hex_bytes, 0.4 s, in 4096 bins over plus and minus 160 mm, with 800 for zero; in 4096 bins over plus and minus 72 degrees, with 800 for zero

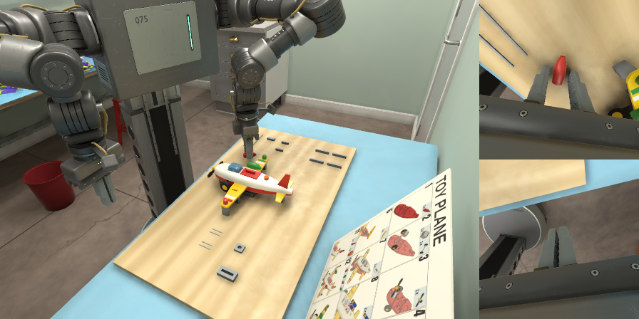R -309 433 499, 0 100 0, -49 0 -87, 3. L 5 536 824, 0 100 0, 17 0 -99, 28. Camera 1364, -3 56 82, 100 4 0

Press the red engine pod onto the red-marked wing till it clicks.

800800800800800800F067FE800805800800800EAD
